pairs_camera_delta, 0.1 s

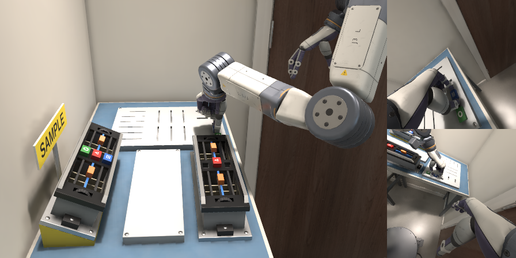R 357 -165 1110, 9 96 26, -97 2 24, 96, tips 15 -12 123, 21 106 124, 4 106 125, -13 107 122, -28 104 102. L 65 -8 1061, -1 90 44, 6 44 -90, 13, tips 15 -27 124, 15 -67 126, 7 -43 74, -10 -40 66, -22 -39 59. Base. Camera 470, 1 -90 -44

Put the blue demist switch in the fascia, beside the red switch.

R: position x=+0 y=+0 z=+0 | L: position x=+0 y=+0 z=+0 grip=-13 thumb thumb_x=+0 thumb_y=-6 thumb_z=-1 index index_x=+0 index_y=+7 index_z=-1 middle middle_x=+0 middle_y=+0 middle_z=-1 ring ring_x=+0 ring_y=+0 ring_z=-1 little little_x=+1 little_y=+0 little_z=-1 | base forward=+0 left=+0 turn_left=+0.0
